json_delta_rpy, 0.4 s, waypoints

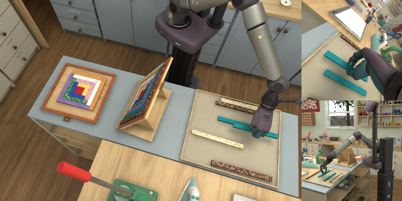R 249 641 963, 0 0 -100, 88 48 0, 17, tips 15 28 125, 24 60 125, 6 59 126, -10 42 59, -22 41 54. Base. Camera 819 525 1894, -33 -31 -89, -70 72 1

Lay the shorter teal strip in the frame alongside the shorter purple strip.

{"arm": {"position": {"x": 87.5, "y": -97.7, "z": 111.6}, "rotation": {"roll": -0.7, "pitch": 2.0, "yaw": 0.3}, "grip": 0.02, "thumb": {"thumb_x": 1.0, "thumb_y": 9.3, "thumb_z": -2.0}, "index": {"index_x": -0.8, "index_y": -4.5, "index_z": -1.3}, "middle": {"middle_x": 0.6, "middle_y": -4.2, "middle_z": -1.9}, "ring": {"ring_x": -0.2, "ring_y": 0.1, "ring_z": -0.8}, "little": {"little_x": 0.4, "little_y": 0.0, "little_z": 0.0}}, "base": {"forward": 0.0, "left": 0.3, "turn_left": 0.0}}
